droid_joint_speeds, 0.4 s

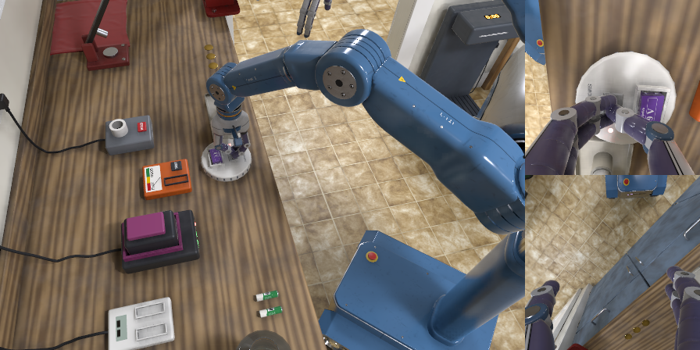R joints 133 0 63 0 -69 -90, 658 -225 1115, 0 0 -100, 0 100 0, 126, tips 0 -75 146, 12 74 147, -12 74 147. L joints 115 -4 61 2 -52 -131, 671 189 940, 1 1 -100, 69 72 1, 0, tips 0 0 143, 12 -3 145, -12 -3 145. Torso joints 780. Camera 252 718 1760, 31 -50 -81, -85 -53 1

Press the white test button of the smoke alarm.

[0.02, 0.00, 0.04, 0.00, 0.02, 0.00, 0.00, 0.000, 0.000, 0.000, 0.000, 0.000, 0.000, 0.000, 0.000, 0.000, 0.33, -0.01, 0.10, 0.03, -0.24, -0.01, 0.53, 0.000, 0.137, 0.030, 0.000, -0.114, 0.020, 0.000, -0.113, 0.021, 0.000]
